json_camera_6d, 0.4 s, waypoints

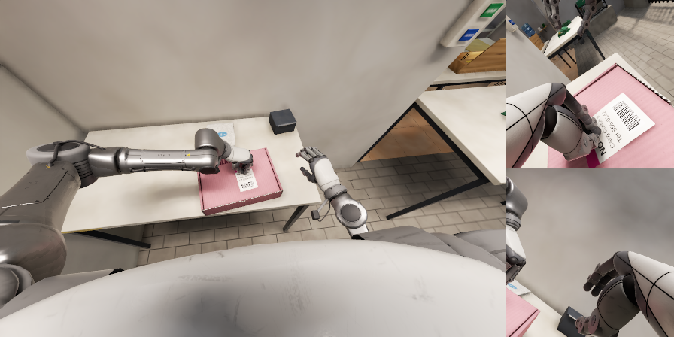R 181 -22 623, -28 -29 92, -22 -91 -35, 41, tips 14 22 134, 25 79 135, 6 80 135, -12 80 131. L -39 10 734, 1 51 86, -97 22 -12, 0, tips 17 -43 133, 25 -53 135, 7 -53 134, -11 -56 131. Base. Camera 723, 0 -52 -86
{"right": {"position": [0.181, -0.022, 0.623], "rotation": [-0.934, 0.302, -0.192, -0.222, -0.909, -0.352], "gripper": 0.041, "thumb": [0.014, 0.022, 0.134], "index": [0.025, 0.079, 0.135], "middle": [0.006, 0.080, 0.135], "ring": [-0.012, 0.080, 0.131]}, "left": {"position": [-0.039, 0.010, 0.734], "rotation": [0.247, 0.830, -0.499, -0.969, 0.216, -0.120], "gripper": 0.000, "thumb": [0.017, -0.043, 0.133], "index": [0.025, -0.053, 0.135], "middle": [0.007, -0.053, 0.134], "ring": [-0.011, -0.056, 0.131]}, "base": [0.000, 0.000, 0.000]}

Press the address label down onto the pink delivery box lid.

{"right": {"position": [0.229, -0.043, 0.623], "rotation": [-0.925, 0.323, -0.198, -0.250, -0.913, -0.322], "gripper": 0.061, "thumb": [0.012, 0.011, 0.134], "index": [0.025, 0.091, 0.135], "middle": [0.006, 0.091, 0.135], "ring": [-0.012, 0.091, 0.131]}, "left": {"position": [-0.041, 0.013, 0.739], "rotation": [0.248, 0.831, -0.499, -0.969, 0.214, -0.125], "gripper": 0.000, "thumb": [0.018, -0.045, 0.133], "index": [0.026, -0.055, 0.135], "middle": [0.007, -0.053, 0.135], "ring": [-0.011, -0.056, 0.131]}, "base": [0.000, 0.000, 0.000]}
